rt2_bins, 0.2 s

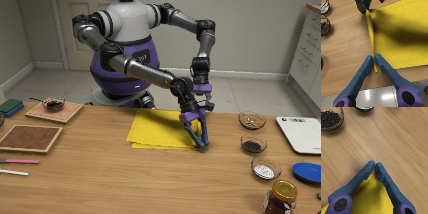R 808 -226 779, 61 -5 -79, -9 -100 0, 2. L 675 -93 781, 47 -47 -74, -71 -71 0, 3. Camera 1231 -802 1356, -64 56 -53, 65 76 2

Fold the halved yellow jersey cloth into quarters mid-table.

0 124 122 142 129 132 117 243 124 123 142 126 125 128 241
